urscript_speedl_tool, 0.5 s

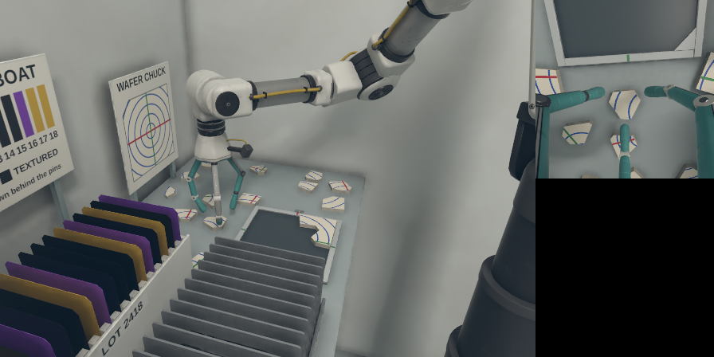R -112 495 769, 2 100 0, -78 2 -63, 65, tips 0 -39 199, 34 19 199, -34 20 199. Base. Camera 1337, 1 47 88, 100 -1 0

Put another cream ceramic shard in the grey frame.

speedl(in_tool([-0.005, 0.002, 0.008, 0.00, -0.01, -0.01]), a=5)
rq_move(159)
set_thumb([0.000, 0.000, 0.000])
set_index([0.000, 0.000, 0.000])
set_middle([0.000, 0.000, 0.000])
set_base([0.000, 0.000, 0.000])
